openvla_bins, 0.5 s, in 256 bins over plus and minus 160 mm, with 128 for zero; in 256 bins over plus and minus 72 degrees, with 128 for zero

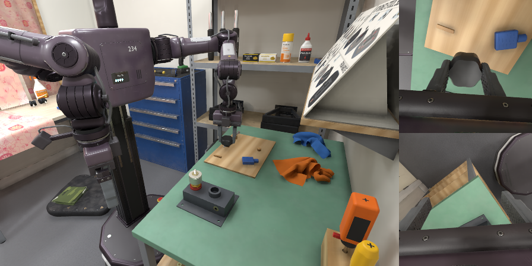R -216 124 482, 3 90 44, -50 -36 79, 110. L 117 27 863, 4 90 44, 96 10 -28, 46. Camera 534, -4 -90 -44

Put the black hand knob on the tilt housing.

127 129 128 128 128 128 255 77 142 49 127 98 113 84
